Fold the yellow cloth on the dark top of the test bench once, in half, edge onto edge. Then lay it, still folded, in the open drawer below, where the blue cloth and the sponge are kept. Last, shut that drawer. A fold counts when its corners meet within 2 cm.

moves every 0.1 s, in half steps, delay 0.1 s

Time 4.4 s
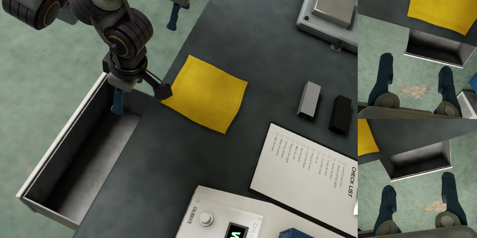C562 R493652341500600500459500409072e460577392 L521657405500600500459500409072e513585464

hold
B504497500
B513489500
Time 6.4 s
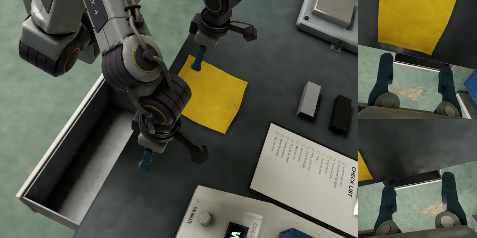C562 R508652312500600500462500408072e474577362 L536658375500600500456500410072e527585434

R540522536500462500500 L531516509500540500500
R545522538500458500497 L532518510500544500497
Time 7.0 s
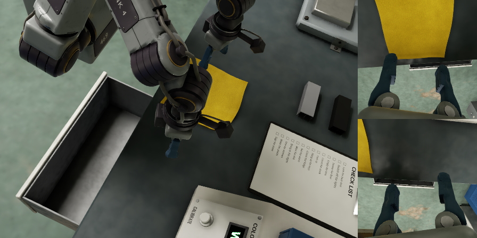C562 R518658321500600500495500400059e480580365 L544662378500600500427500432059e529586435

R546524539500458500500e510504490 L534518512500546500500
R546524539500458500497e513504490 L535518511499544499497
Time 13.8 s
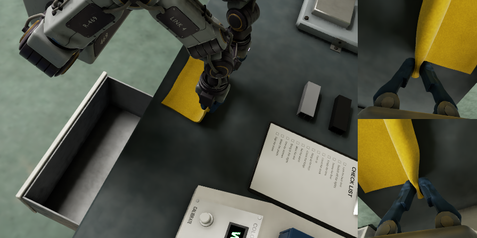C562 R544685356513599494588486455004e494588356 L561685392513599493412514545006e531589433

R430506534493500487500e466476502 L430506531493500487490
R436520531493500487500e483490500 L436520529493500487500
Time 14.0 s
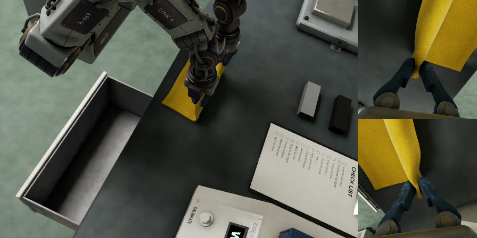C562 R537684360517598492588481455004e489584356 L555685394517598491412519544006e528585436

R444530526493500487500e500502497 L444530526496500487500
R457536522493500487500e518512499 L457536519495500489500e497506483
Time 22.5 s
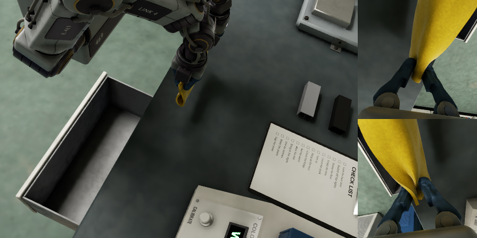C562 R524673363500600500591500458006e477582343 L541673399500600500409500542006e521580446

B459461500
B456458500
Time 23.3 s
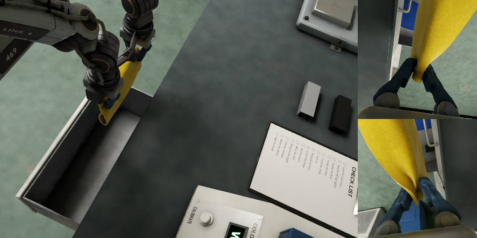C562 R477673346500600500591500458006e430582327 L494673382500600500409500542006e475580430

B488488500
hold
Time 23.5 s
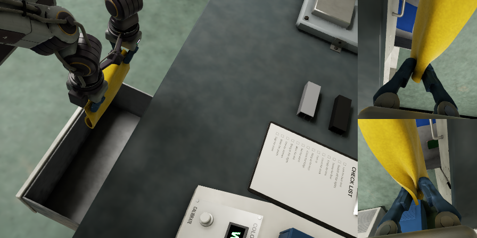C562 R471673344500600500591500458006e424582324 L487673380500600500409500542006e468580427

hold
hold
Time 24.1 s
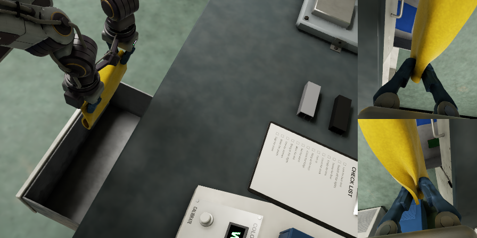C562 R470673344500600500591500458006e423582324 L486673380500600500409500542006e467580427

R500506500 L500506500
R500516500e500516500 L500516500e500516500
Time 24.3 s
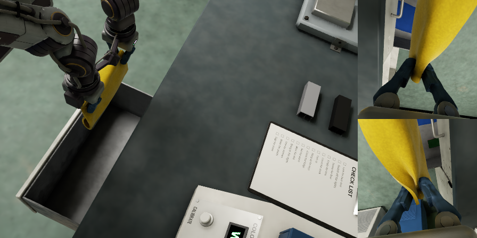C562 R470673344500600500591500458006e423582324 L486673380500600500409500542006e467580427

R500532500e500532500 L500532500e499532501
R500546500e500546500 L500546500e500546500
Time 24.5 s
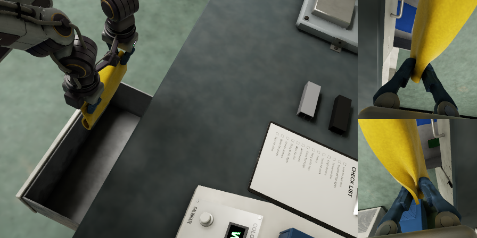C562 R470674344500600500591500458006e423582324 L486674380500600500409500542006e467581426

R500558500e506552500 L500558500e504552496
R500558500e506552500 L500558500e504552496
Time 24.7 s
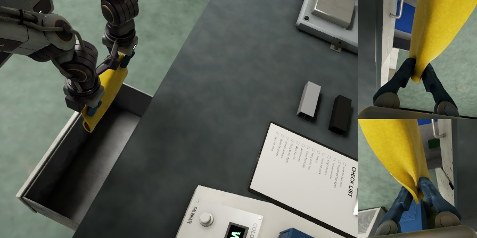C562 R470678344500600500591500458006e423586324 L486678380500600500409500542006e467585426

R500554500e503552500 L500554500e501552499
R500552500e500552500 L500552500e500552500
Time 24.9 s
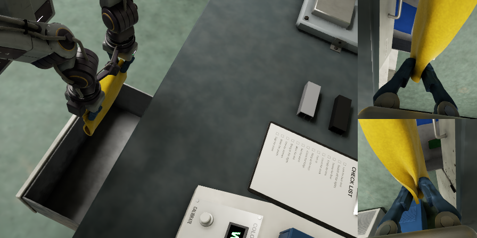C562 R470683344500600500591500458006e424591324 L486683380500600500409500542006e467590426

R500552500e500552500 L500552500e500552500
R500552500e500552500 L500552500e500552500
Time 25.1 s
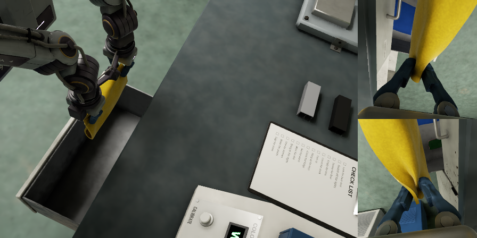C562 R470688344500600500591500458006e424595324 L486688380500600500409500542006e467594426

R500550500e500550500 L500550500e499550501
R500550500e500550500 L500550500e500550500
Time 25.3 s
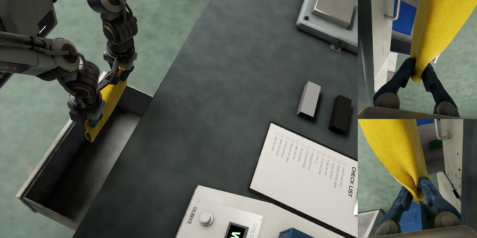C562 R470692344500600500591500458006e424600324 L486692380500600500409500542006e467599426

R500550500e500550500 L500550500e500550500
R500550500e500550500 L500550500e500550500
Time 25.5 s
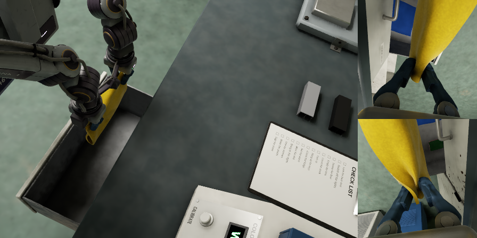C562 R470697344500600500591500458006e424604324 L486697380500600500409500542006e467603426

R500548500e500550500 L500548500e499550501
R500544500e494548500 L500544500e499548504
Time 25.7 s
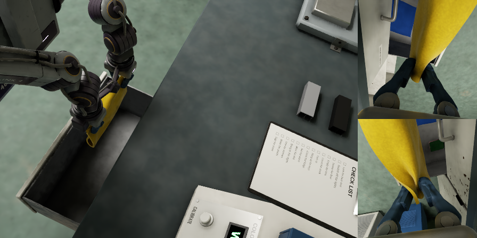C562 R470701344500600500591500458006e424609324 L486701380500600500409500542006e467608426

R500534500e492544500 L500534500e494544508
hold
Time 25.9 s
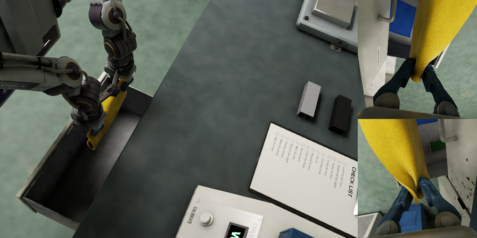C562 R470705344500600500591500458006e424613324 L486705380500600500409500542006e467612426

hold
L500502500
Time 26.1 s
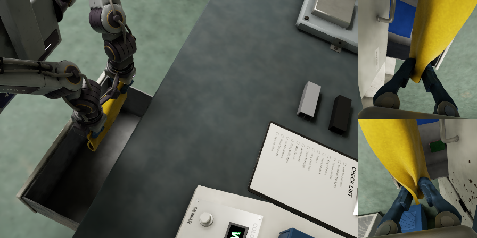C562 R470708344500600500591500458006e423616324 L486708380500600500409500542006e467615427

hold
hold
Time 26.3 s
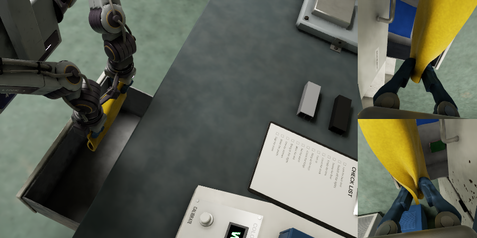C562 R470707344500600500591500458006e422617324 L486708380500600500409500542006e467615427

hold
R500518500 L500518500
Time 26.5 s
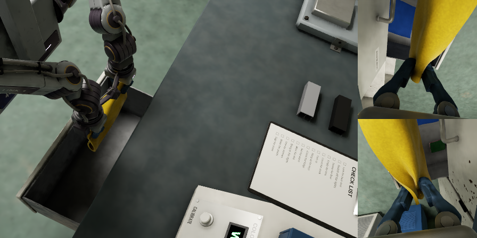C562 R470708344500600500591500458006e423616324 L486708380500600500409500542006e467615427

R500538500 L500538500
R500570500 L500570500
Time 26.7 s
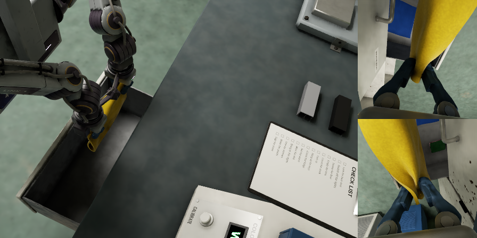C562 R470709344500600500591500458006e423617324 L486709380500600500409500542006e467616426

R499596499 L499594499
R499616499 L499616499
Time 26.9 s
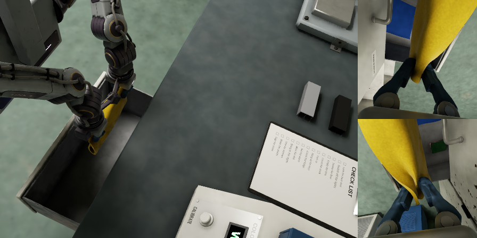C562 R470716344499600500591501458005e426619324 L486716380500600500409500542006e469617424

R497626500 L499626499
R497630500 L500630500
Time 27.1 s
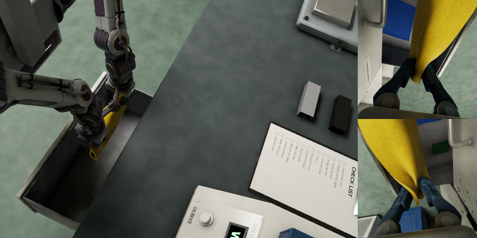C562 R470726344499600500591501458005e433623324 L486726379499600501409499542006e474622418

R497632500 L499632501
R499632499 L499632501
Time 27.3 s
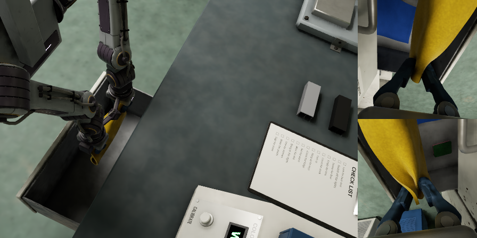C562 R470738344499600500591501458005e441629325 L486738379499600501409499542006e479628412

R499632499 L499632501
R499632499 L500632500
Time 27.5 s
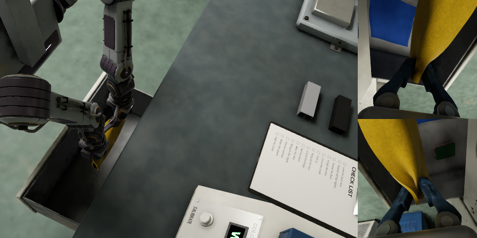C562 R470749343499600500591501458005e448638326 L486750380499600501409499542006e483637406

R499634501 L499632499e539620468
R499634501e540624501 L499632499e538630482
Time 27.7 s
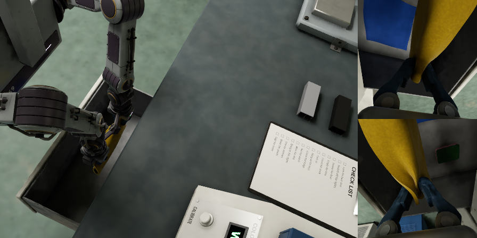C562 R470761343499600500591501458005e453647327 L486761379499600501409499542006e486646401

R499632501e527632488 L499632501e527630488
R499632499e516632490 L499632501e514630489
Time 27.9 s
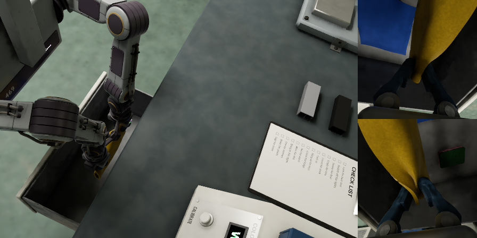C562 R470773344499600501591501458005e457658327 L486773379499600500409499542006e490658399

R497632497e504630501 L499632499e507634502
R497630497e494626511 L499630499e497632506
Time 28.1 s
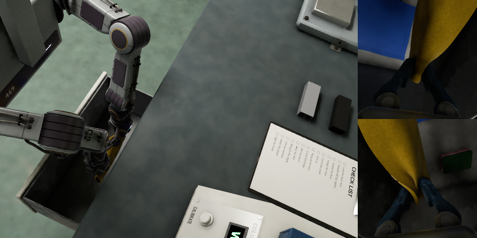C562 R470785343499600500591501458005e459670326 L486785379499600501409499542006e491669398

R496626499e486622517 L497626503
R493614501e480612522 L494614506
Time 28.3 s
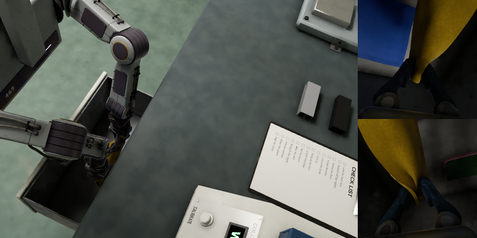C562 R469796343499600500591501458005e459681327 L486796379499600501409499542006e491681398

R487600504e474598522 L489600505
R481584507e471584519 L483584508
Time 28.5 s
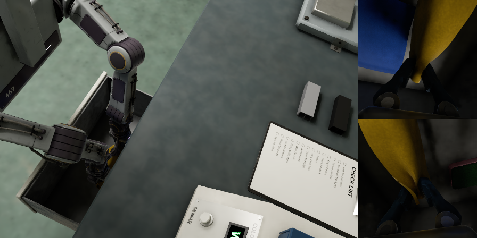C562 R469806343499600500591501458005e457691329 L485806380499600501409499542006e489692399

R473572512e471572516 L476572512
R464562518e472562511 L466560516
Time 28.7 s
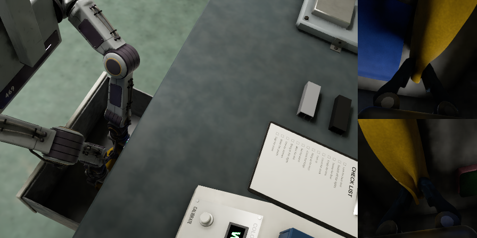C562 R467814344499600500591501458005e454699330 L483814380499600500409499542006e486699399

R457552519e472554505 L457552519
R454542519e473544504 L454542519e480544517
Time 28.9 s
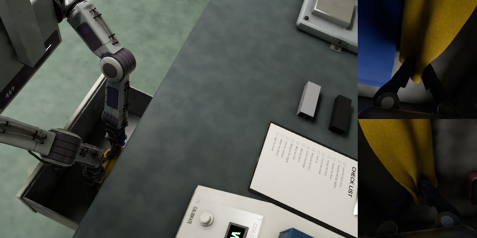C562 R464819346499600500591501458005e452705332 L480819382500600500409499542006e483705400

R454536519 L456536520e483538517
R460528519 L461528521e486530514
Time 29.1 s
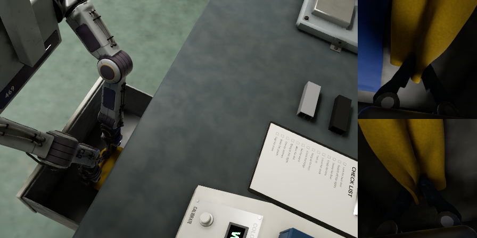C562 R460823347500600500591500458005e449709332 L476823383500600500409500542006e481709401

R466520516 L467522518
R477512511 L479512510
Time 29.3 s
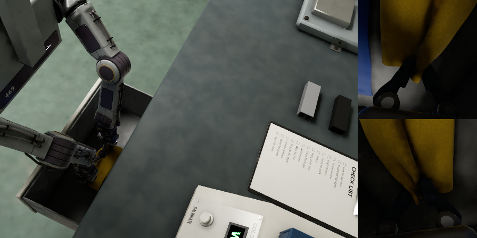C562 R456825349500600500591500458005e448712333 L473825385500600500409500542006e480712402

hold
hold
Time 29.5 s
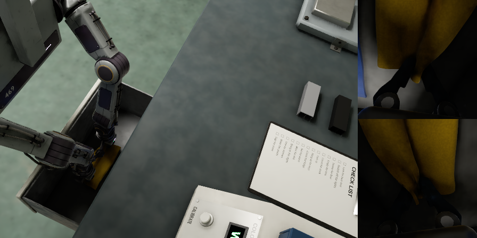C562 R454826350500600500591500458005e447713333 L471826386500600500409500542006e479713403

hold
L499500501
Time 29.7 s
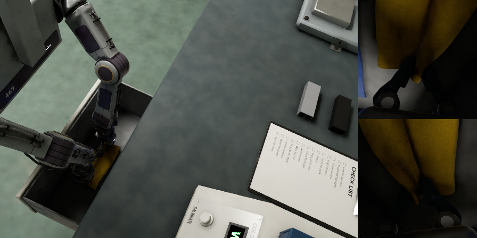C562 R454826350500600500591500458005e447713333 L471826386500600500409500542006e478713403

hold
R500500500500500500510 L499500501500500500509
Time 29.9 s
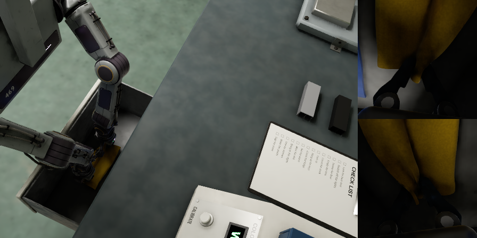C562 R454826350500600500591500458005e447713333 L471826386500600500409500542006e478713403

R499500501 L499500501
R494500503500500500528 L494500503500500500528
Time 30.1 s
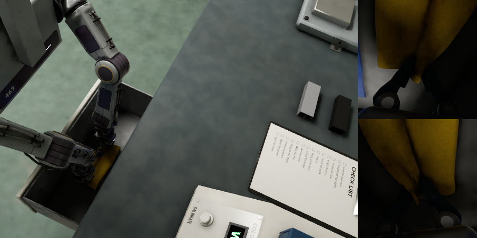C562 R454826350500600500591500458006e447713333 L471826386500600500409500542006e479713403

R493500504e499502493 L491500503
R490498504500498500538 L491500503500500500540
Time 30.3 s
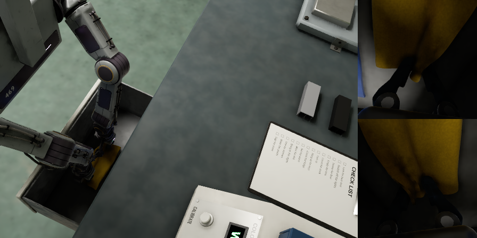C562 R454826350500600500591500458018e447713333 L470826386500600500409500542015e479713403

R491498503 L491498503
R491498503 L493498504
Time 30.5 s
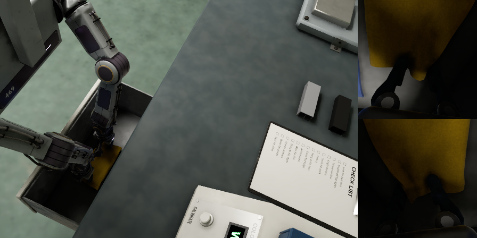C562 R453826351500600500591500459035e447713333 L469826387500600500409500542032e479713403

R494496503 L494496503
R497490500 L497490503
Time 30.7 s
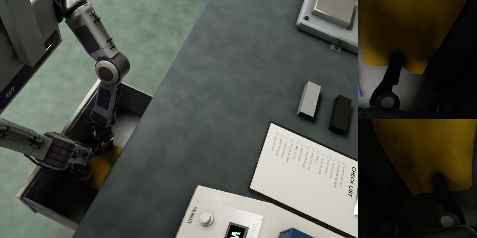C562 R452826351500600500591500459052e447713332 L469826387500600500409500542049e479713402

R500478500 L500478500
R501464499 L503462500
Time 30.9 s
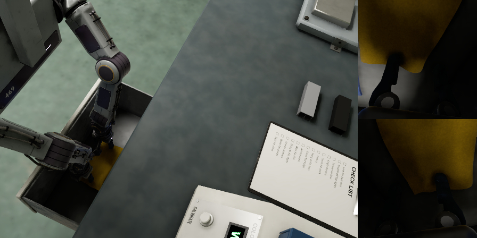C562 R452825351500600500591500459052e447713332 L468825387500600500409500542052e479712402

R504444499 L504444499
R509428497 L507428499
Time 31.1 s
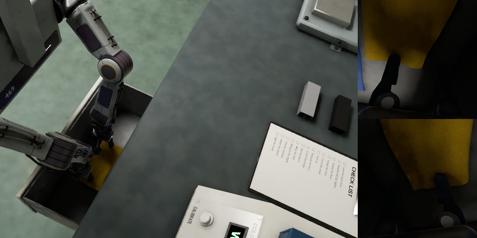C562 R452821351500600500591500459052e449710331 L469821387500600500409500542052e481710402

R510418496 L509418494
R511420495 L511420495
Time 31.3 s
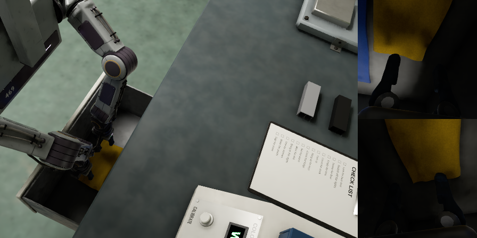C562 R453814351500600500591500459052e452705329 L469814387500600500409500542052e484704401

R510434496 L509434494e527442499
R506452497 L506452497
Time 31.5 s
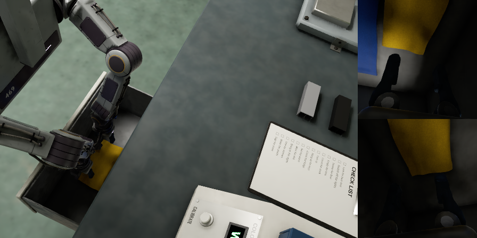C562 R454807350500600500591500459052e455698328 L470807386500600500409500542052e488697400

R501472499 L501474499
R500488500 L500488500
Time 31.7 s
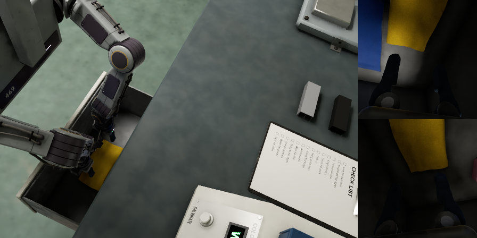C562 R454803350500600500591500459052e456693327 L471803386500600500409500542052e490693400

hold
L500500500
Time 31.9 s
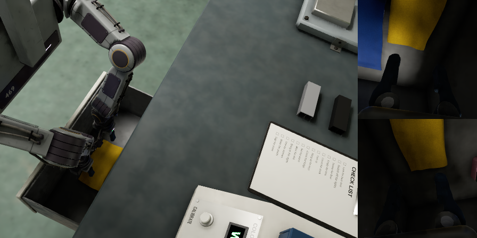C562 R454802350500600500591500459052e456692326 L471802386500600500409500542052e490692400

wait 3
R499484496500500500493e502488490 L501482501
R499462493500502500477e505468482 L504462507500500500504
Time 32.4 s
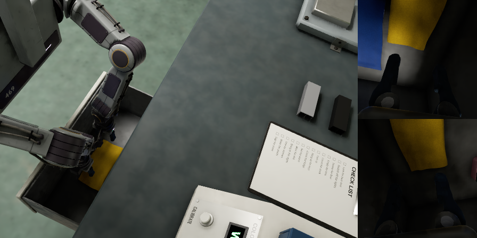C562 R454802350500600500591500459052e456692326 L471803386500600500409500542052e490692400

R496430487e508440473 L507430513
R489406483499500501465e508414470 L510406519500500500510
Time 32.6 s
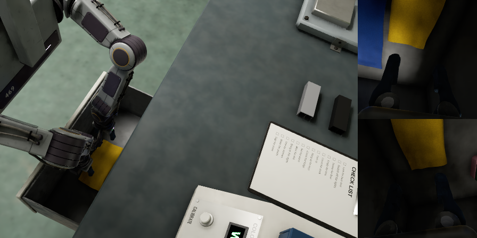C562 R454800350500600500591500459052e457690325 L471800386500600500409500542052e491689400

R478392483501500504500e502402465 L511386523
R465388484503500509471 L512376527500500500509
